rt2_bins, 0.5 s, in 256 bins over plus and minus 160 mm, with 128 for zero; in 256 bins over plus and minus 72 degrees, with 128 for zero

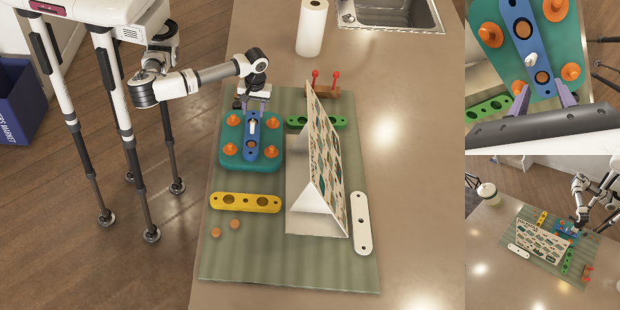R 629 -105 112, 0 0 -100, -99 -13 0, 49. Base. Camera 929 -1231 1226, -21 62 -76, 95 33 1

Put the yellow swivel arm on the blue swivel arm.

0 139 90 168 128 128 94 126 128 128 128
